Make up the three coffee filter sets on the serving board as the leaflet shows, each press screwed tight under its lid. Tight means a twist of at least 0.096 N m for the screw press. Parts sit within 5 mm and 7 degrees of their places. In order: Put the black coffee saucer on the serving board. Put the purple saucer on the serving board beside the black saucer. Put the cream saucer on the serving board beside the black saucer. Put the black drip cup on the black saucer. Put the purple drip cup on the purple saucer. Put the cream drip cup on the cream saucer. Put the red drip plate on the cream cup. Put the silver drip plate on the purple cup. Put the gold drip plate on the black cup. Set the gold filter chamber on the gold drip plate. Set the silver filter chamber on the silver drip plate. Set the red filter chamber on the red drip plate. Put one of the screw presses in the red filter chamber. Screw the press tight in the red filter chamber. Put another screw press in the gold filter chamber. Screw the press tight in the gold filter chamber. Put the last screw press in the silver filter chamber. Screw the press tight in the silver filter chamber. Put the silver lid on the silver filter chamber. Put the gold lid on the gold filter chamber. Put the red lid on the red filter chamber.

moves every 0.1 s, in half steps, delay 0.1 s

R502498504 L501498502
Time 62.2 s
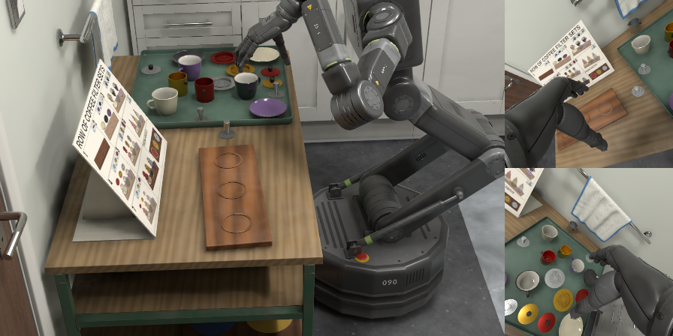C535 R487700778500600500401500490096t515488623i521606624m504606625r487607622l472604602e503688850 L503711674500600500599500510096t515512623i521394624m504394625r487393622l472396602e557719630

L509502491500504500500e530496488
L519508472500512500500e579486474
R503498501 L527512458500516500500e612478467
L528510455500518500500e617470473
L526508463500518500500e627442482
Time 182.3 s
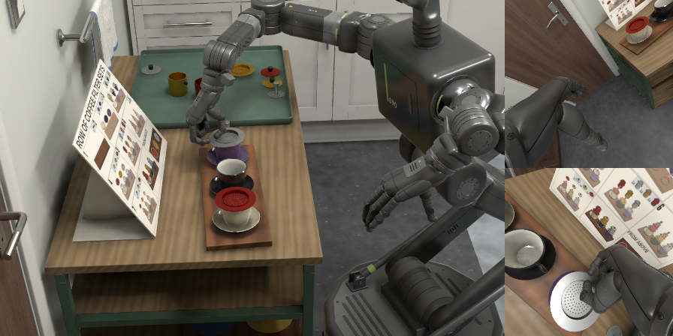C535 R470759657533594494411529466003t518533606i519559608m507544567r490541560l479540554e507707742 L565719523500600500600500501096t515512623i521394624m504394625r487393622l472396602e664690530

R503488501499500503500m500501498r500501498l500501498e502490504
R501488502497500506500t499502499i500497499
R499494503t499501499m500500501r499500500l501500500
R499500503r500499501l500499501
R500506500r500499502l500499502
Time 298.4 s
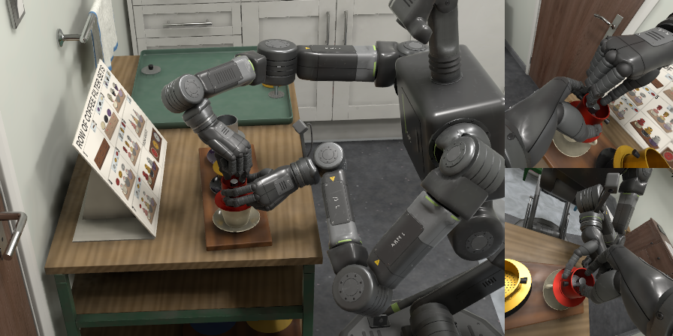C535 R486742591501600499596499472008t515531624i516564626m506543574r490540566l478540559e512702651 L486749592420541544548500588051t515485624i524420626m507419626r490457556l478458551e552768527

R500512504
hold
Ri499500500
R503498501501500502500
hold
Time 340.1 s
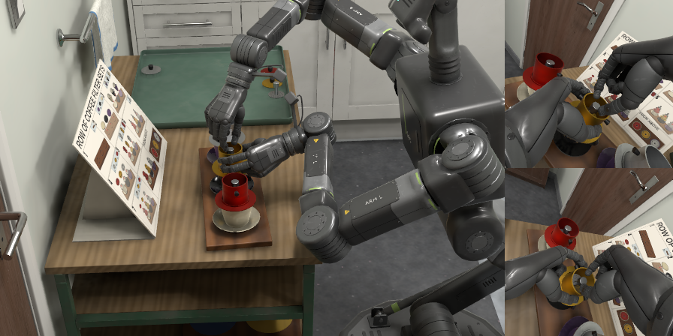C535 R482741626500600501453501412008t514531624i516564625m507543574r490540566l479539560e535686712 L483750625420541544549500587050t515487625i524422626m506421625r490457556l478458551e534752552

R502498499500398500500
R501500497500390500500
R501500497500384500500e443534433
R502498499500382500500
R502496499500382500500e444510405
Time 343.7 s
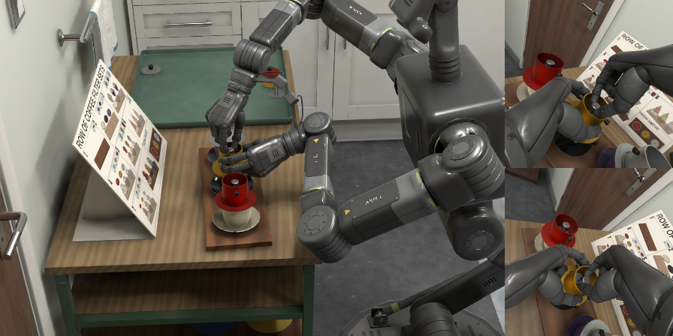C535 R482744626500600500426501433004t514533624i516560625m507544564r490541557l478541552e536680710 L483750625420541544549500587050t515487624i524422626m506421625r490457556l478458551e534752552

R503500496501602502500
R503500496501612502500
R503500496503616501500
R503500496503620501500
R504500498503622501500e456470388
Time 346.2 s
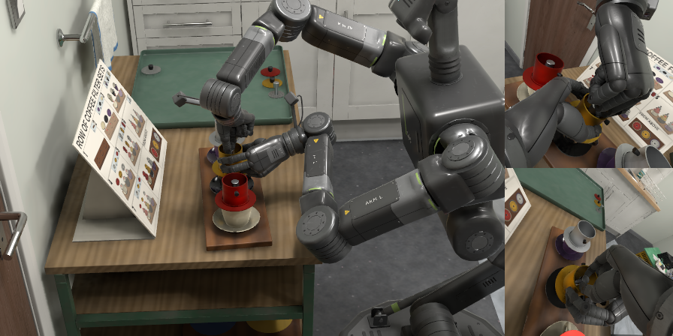C535 R483744626500600500525500597006t516532624i516562625m507545563r490543556l478542551e518676662 L483750625420541544549500587050t515487624i524422626m506421625r490457556l478458551e534752552

R498478501500456500500e512476514
R501486502500414500500e518468533
R503496501500386500500t500499500m500500502r500498503l500499501e521468552
R502498499500378500500t499499500i499501500m500499507r500498506l501498505
R502496499500378500500m500499505r500498506l500499504
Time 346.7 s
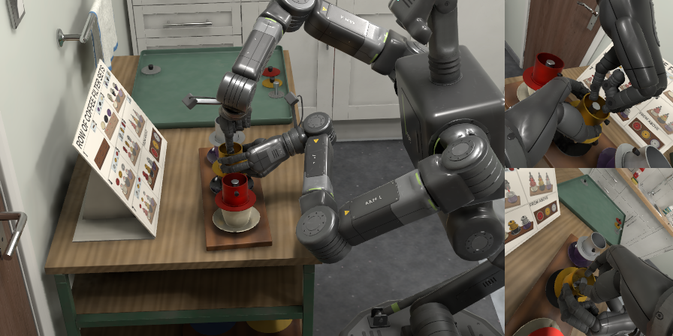C535 R482741626500600500460500592007t516531624i516562625m507544565r490541559l478540552e522669671 L483750625420541544549500587050t515487624i524422626m506421625r490457556l478458551e534752552

R504498500500380500500m500497505r500500503l500499503e530492593
R504496500500378500500m499498504r500500502l501498503
R504498500500378500500r500500502l501498503e538514609
R502498499500380500500
R502500499498380501500m500501502r500500502e542542607
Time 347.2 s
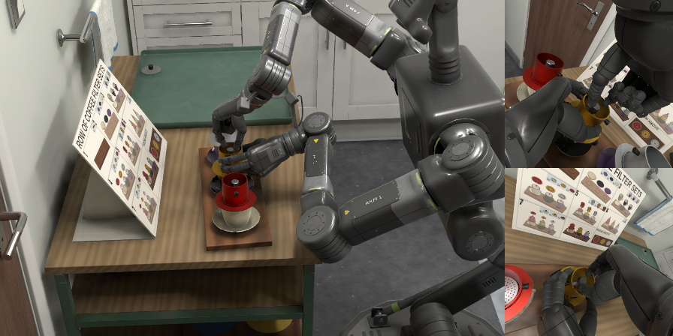C535 R482741626501600501401500515006t516531624i515563625m506542572r490540564l479538558e530671695 L483750625420541544549500587050t515487624i524422626m506421625r490457556l478458551e534752552

R502500499498388501500r500500502l500501501
R502498499498396501500r500500502
R499496498500404500500m500501501l500501501e522538549
R499498498499410498500m500501501
R499498498499416498500m500501501
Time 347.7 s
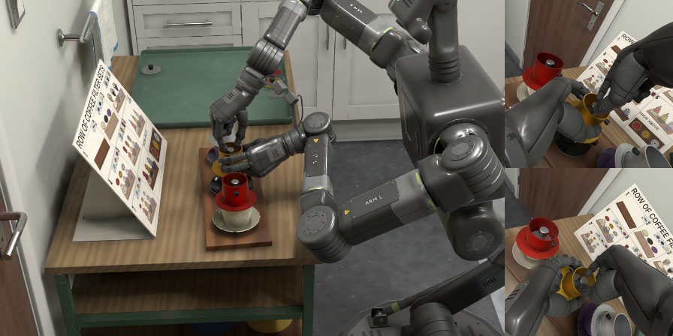C535 R483741626500600501420501441007t516531624i515563625m506543573r490540566l479539559e536681710 L483750625420541544549500587050t515487624i524422626m506421625r490457556l478458551e534752552

R499498498497416499500e488568516 Le503500501
R502498499498410501500
R503498501500406500500
R502498499500398500500
R501496497500390500500
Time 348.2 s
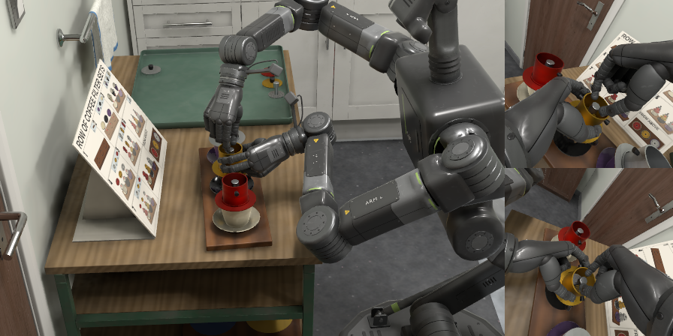C535 R482741626500600501488501401007t516531624i515563625m506543574r490540566l479539559e531694710 L483750625420541544549500587050t515487624i524422626m506421625r490457556l478458551e534752552

R499498498500382500500
R499498498500378500500e439518408
R501498497502376499500
R503498496502382499500
R503504496502418499500
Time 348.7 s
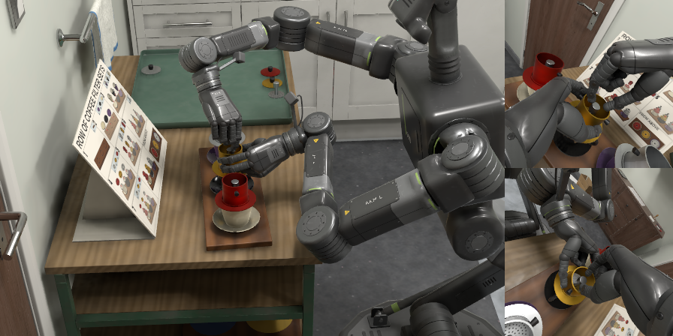C535 R482741626500600499570500428007t516531624i515563625m506543574r490540566l479539559e518700689 L483750625420541544549500587050t515487624i524422626m506421625r490457556l478458551e534752552

R503512496503460501500e485502460
R502512499e496498488
hold
hold
hold
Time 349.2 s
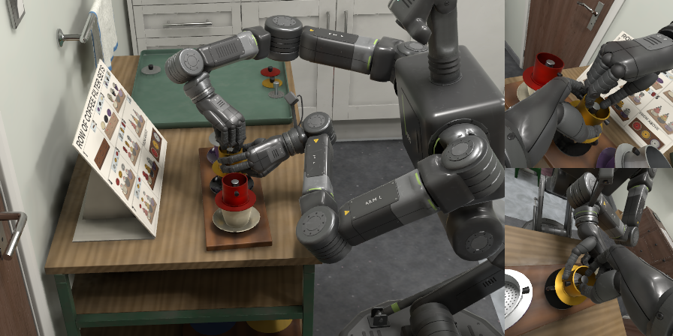C535 R482743625500600500586500449007t516531624i515563625m506543574r490540566l479539559e516700684 L483750625420541544549500587050t515487624i524422626m506421625r490457556l478458551e534752552

hold
R504500500
Rt499502500i500498500
R504502500t499504500i500496500
R504504498t500502500
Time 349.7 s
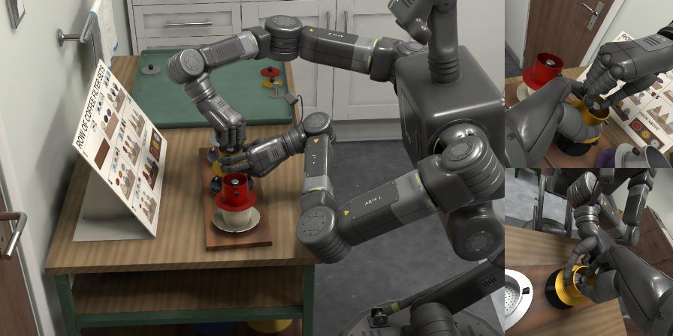C535 R483743625500600500586501449006t515532624i515562625m506543574r490540566l479539559e516700685 L483750625420541544549500587050t515487624i524422626m506421625r490457556l478458551e534752552

Ri500498500
R504502498500508500500t501507498i501494498m500500499r500500499l500500499
R502500499500544500500t501513496i502489496m500500497r500500497l501500497
R503500501500586500500t501515495i502487495e532502576 Lt503470494i498515497
R503500501500614500500t502515495m500500497r500500497
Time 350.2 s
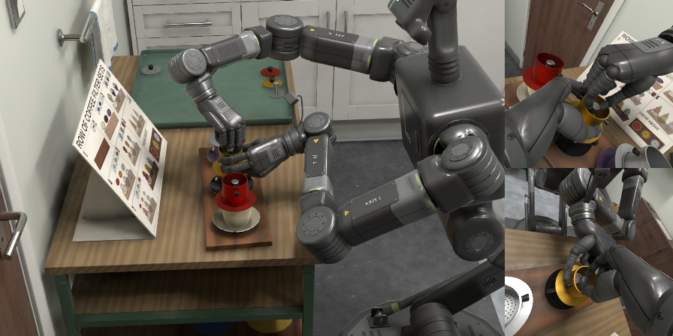C535 R483744625500600501571501429004t513533624i516560625m506544572r490540564l479539557e519701691 L483750625420541544549500587050t515487624i524422626m506421625r490457556l478458551e534752552

R503498501498624501500t504515496m500500497r500500497l501501498e560486604
R502498499498624501500m500500497l501501498
R503498501498618501500m500500497r500500497l500500498e558468573
R504500498498608501500m500500497r500500497l500500498e552454554
R504500498498596501500
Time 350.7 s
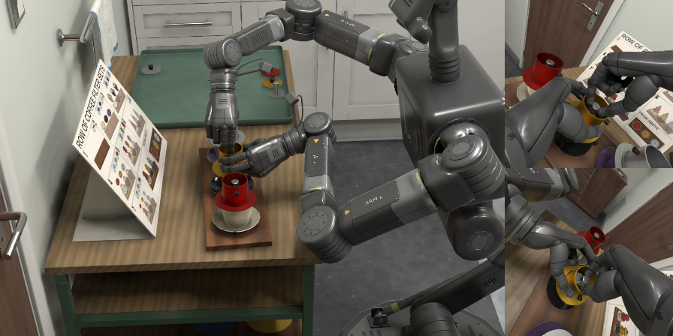C535 R483744626500600501474501403004t513533624i516560625m507544567r490540559l479540554e532694711 L483750625420541544549500587050t515487624i523422625m506421625r490457556l478458551e534752552

R504500498498590501500i502487496m500500497r500501497l500501498
R504500498498588501500
R504500498500586500500t505513496m500500497
R504500498501586502500e496472484
R502500499503594501500m500501498r499501499l500501499
